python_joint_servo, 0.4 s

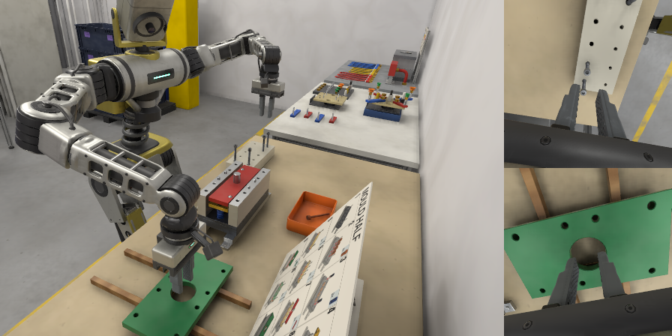R joints 92 55 -108 69 -83 75 9, 513 -411 910, 0 0 -100, 7 -100 0, 26. L joints 125 69 -117 123 -77 89 143, 351 283 1045, 0 0 -100, -100 -3 0, 22. Torso joints 438. Base. Camera 832 -778 1436, -39 79 -47, 88 47 6
right.servo_j([1.605, 0.957, -1.893, 1.204, -1.442, 1.305, 0.156])
right.gripper.move(0.026)
left.servo_j([2.181, 1.211, -2.034, 2.153, -1.341, 1.557, 2.492])
left.gripper.move(0.022)
torso.move(0.438)
base.move(0.000, 0.000, 0.000)

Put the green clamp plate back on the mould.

right.servo_j([1.543, 0.935, -1.899, 1.175, -1.454, 1.244, 0.163])
